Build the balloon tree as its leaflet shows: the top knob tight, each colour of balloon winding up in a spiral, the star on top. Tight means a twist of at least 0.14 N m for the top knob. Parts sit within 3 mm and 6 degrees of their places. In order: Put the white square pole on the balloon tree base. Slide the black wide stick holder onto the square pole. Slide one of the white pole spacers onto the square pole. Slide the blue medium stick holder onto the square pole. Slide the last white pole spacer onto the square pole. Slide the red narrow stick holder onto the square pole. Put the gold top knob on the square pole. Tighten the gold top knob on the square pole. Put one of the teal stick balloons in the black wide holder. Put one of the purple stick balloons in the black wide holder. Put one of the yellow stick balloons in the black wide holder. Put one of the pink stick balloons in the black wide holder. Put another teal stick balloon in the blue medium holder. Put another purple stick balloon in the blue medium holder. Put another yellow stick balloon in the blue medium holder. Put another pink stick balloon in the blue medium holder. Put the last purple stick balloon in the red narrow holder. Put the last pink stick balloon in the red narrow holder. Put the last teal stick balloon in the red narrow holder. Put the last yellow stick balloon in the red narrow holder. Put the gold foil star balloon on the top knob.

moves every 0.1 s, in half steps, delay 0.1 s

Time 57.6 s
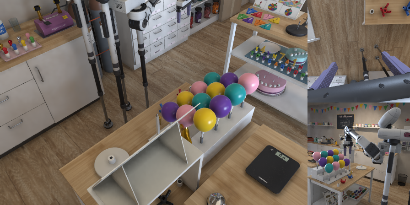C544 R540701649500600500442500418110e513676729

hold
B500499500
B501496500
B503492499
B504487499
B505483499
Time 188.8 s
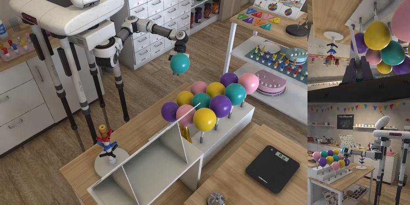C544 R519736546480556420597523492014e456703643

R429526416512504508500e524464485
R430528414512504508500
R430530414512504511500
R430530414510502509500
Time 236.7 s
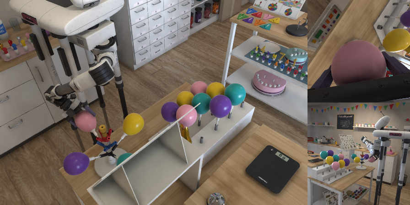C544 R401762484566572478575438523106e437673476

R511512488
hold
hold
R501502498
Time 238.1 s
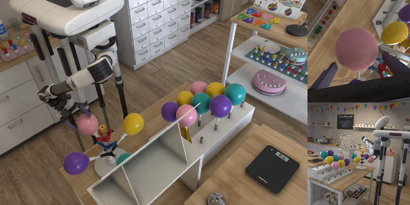C544 R395754478567571478575438524110e435669478

R508428503506506506500e548482518
R547438505512510511500e603502519
R579450508516512516500e640502539
R597456510518514517500e655498563
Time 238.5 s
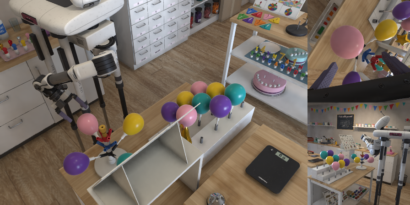C544 R396740479562575478578440517110e444665482

R600456512518516517500e655506581
R600456512518516517500e649518593
R599456511518516517500e638522607
R598456513519516515500
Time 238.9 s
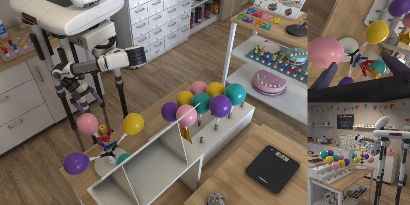C544 R416730482549585481587450501110e477667498

R598456513519516515500e607534620
R600460512519516515500e587518639
R600462512517516514500e567506644
R601464515515518513500e551512636
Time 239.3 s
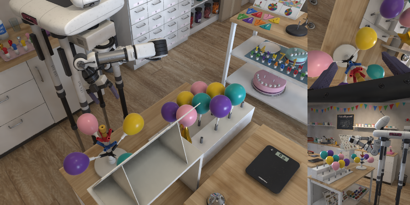C544 R437721484536592488591462484110e500673524

R602468513514520512500e533506633
R603472512512522511500e518498630
R605476513512524511500e505498617
R605480513512524508500e504510597
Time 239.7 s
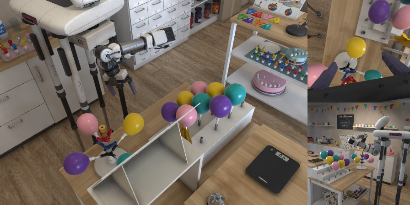C544 R458714487526596493591473468110e508674553

R608484512508526506500e499512584
R609488511506526506500e497514573
R610488512506526506500e492508565
R610488512507528504500e491504552
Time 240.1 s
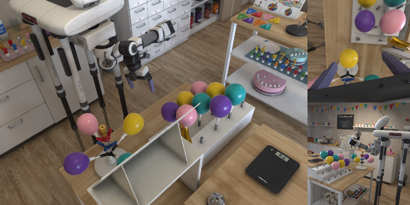C544 R481711490519598495585481450110e508676572

R610490512507528504500e495508535
R609490511507528504500e491496528
R609492511507528504500e493496517
R608492512505528503500
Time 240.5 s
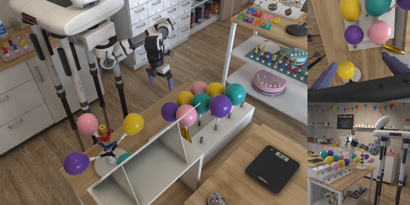C544 R504708493513599497574488434110e506677580

R608494512506528502500e501500498
R611500510507530500500e497486493
R613502508508532496500
R610506509507532493500
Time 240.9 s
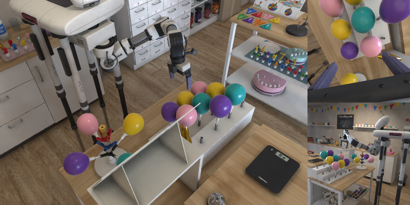C544 R527707496510599499559493420110e506677581

R610510509507534493500
R613514508507534490500
R613518508506536487500
R611518507507536486500
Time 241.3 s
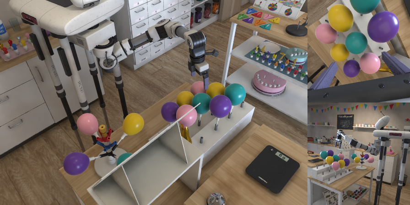C544 R551709499514599501538495408110e508679577

R610518504506538484500
R610518504506538484500
R610522504506536484500
R599530504506528487500
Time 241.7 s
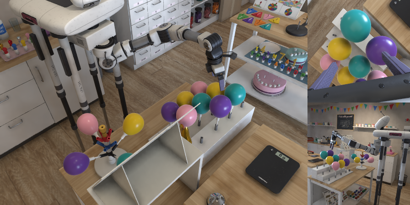C544 R574713501523597500512497401110e510682571

R579534500504518491500
R546524497
hold
R501500496
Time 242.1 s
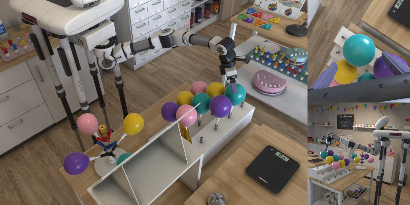C544 R591719502529596499498500400110e512686564

hold
R502504497500502500500
R507522497
R512540496
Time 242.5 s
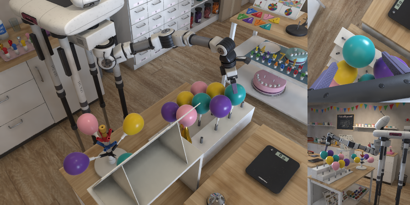C544 R591719502529596499497500400110e512686564

R512546496
R512542496
R513540499
R512538501
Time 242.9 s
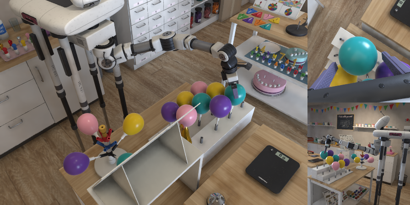C544 R594727501529596499497500400110e513690563

R510536499
R510532499
R510528499
R507524500
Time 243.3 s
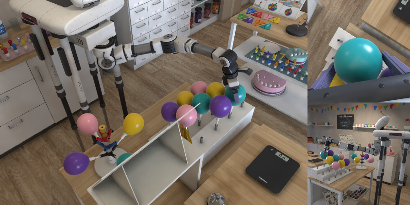C544 R596735501529596499497500400110e514694563

R504514501
R502504501
hold
R500500500500500500494
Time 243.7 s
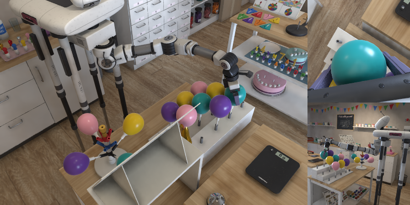C544 R597738501529596499497500400110e514696562

hold
hold
hold
R500500500500500500494
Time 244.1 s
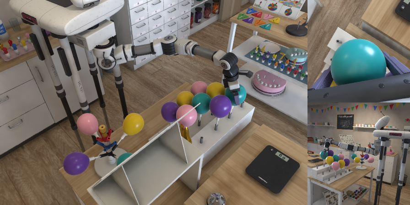C544 R597738501529596499497500400107e514696562

hold
R500496500
R500472500
R500446500
R500432500
R500438500
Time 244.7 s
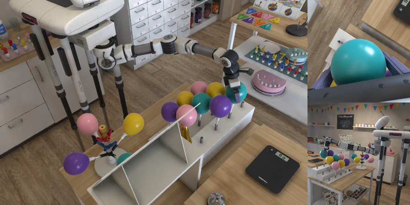C544 R597733501529596499497500400106e513693561

R500462500
R500486500
hold
hold
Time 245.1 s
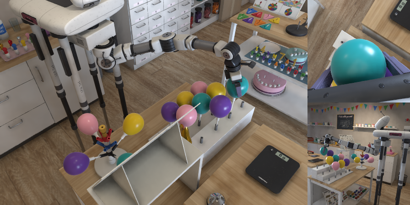C544 R597724501529596499497500400106e513689559

R481466504500504500500
R458430505500508500500
R439410505501512503500
R428414500502516504500
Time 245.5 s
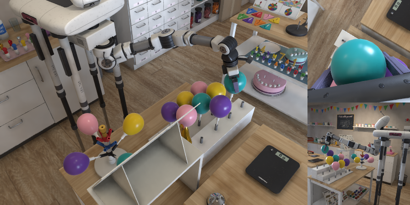C544 R592715502529596498493500400106e512685562

R422418493502518504500
R421418492502518504500
R420422494503516507500
R418430493503516507500e486470510
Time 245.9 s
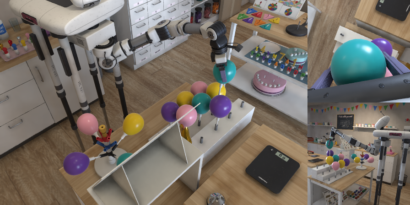C544 R576697501527596496480501402106e508676569

R417448490503514507500
R414464485503512509500
R409484482502510511500
R405502480503510514500
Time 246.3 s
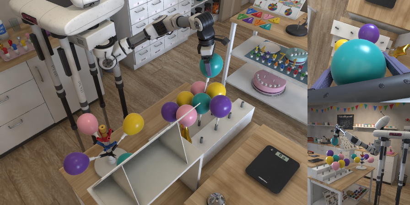C544 R558687498522598495471502404106e505670571

R403522476502508516500
R401534472503506517500
R398544465502506518500
R399548461501504520500
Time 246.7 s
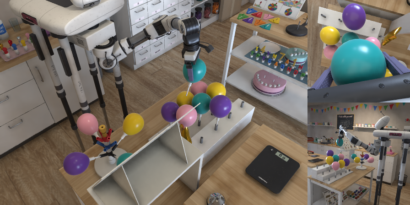C544 R538692493512599496466500406106e505671574

R403550454502502523500
R408550447500500524500
R410550440500498524500
R413550436499498526500
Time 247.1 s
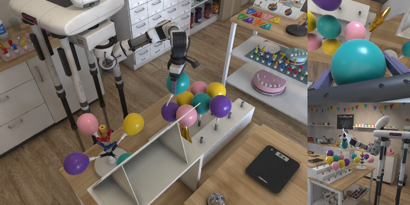C544 R518702483496600497465496406106e508676570

R418550432499498526500
R423552429498496528500
R425550425498494528500
R425548425500494529500
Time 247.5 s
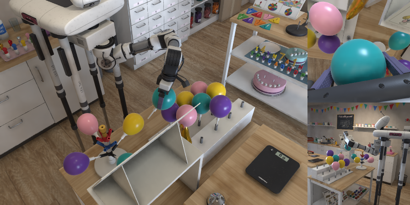C544 R501713469478597496469489405106e511683558

R423546424500494529500e504538437
R425548425498494528500
R428546435497494522500
R434544448498496518500
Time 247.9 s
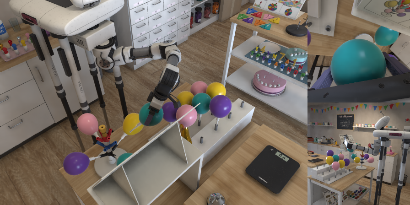C544 R485723453459591495476484404106e512692545

R444538472499498512500
R457532493
R476520503499500502500
hold
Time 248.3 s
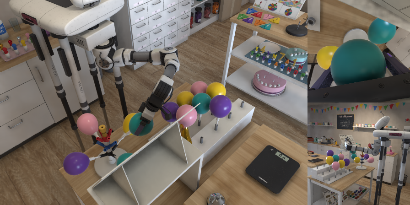C544 R474731448453588494479482404106e512698539

R500500500
hold
hold
hold
R494506501498498499500
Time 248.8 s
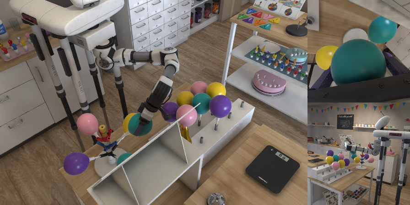C544 R474731448453588494479481404106e512699539

R488512504
R485514504
R486514503
R487516501
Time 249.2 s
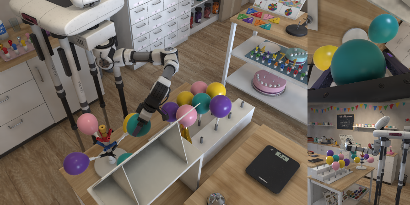C544 R471733449453588492479481404106e513700540

R486516500
R483518500
R480522501499500502500
R480526501499500504500
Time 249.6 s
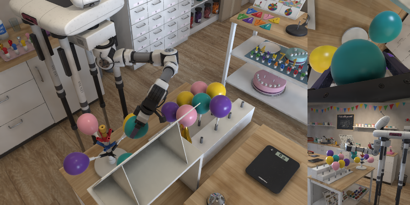C544 R468737449453588493479481404106e513701540

R483524500
R488516499
hold
hold
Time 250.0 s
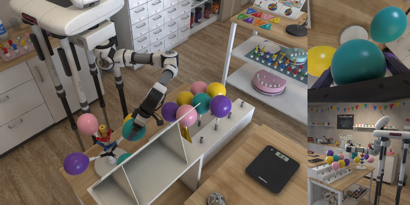C544 R465741449452587492480480404106e513705540

R498502499500500500514
hold
R497498501
R489486505
R484470509
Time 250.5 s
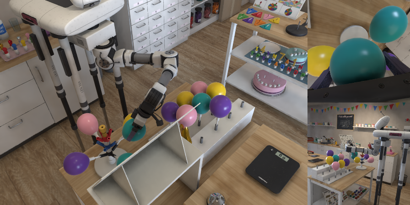C544 R465741449452587493479480404110e513704540

R495452511
R510438509
R523430508e497462508
R532430510e496458509
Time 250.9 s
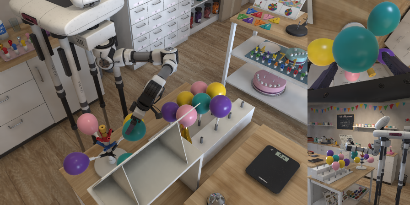C544 R465730451452587492480480404110e513700541

R552442516497500491500e498462521
R574460523493500481500e500468536
R593482534490500472500
R606496540489500466500
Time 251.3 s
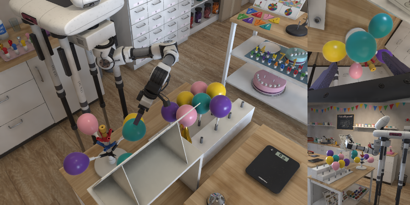C544 R477719455460591489478479405110e512692546

R613504540490500464500
R614508538491502463500
R615512537491502463500
R616514535491504463500
